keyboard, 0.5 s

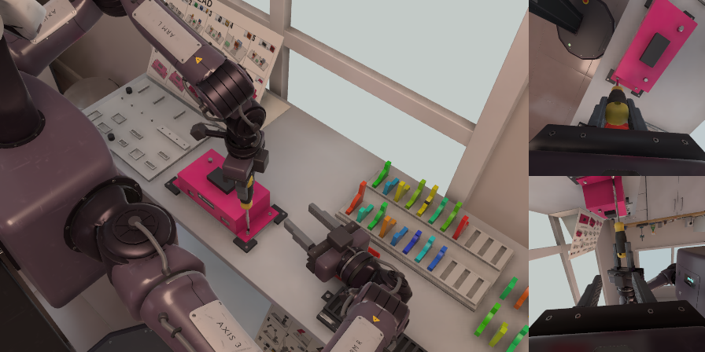R 69 801 553, -62 6 78, -78 -4 -62, 50. L -39 840 659, 1 100 1, 33 -1 95, 31. Base. Camera 1038, 0 77 63, 100 0 0

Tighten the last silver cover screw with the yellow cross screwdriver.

L> f7 w1 e12 x31
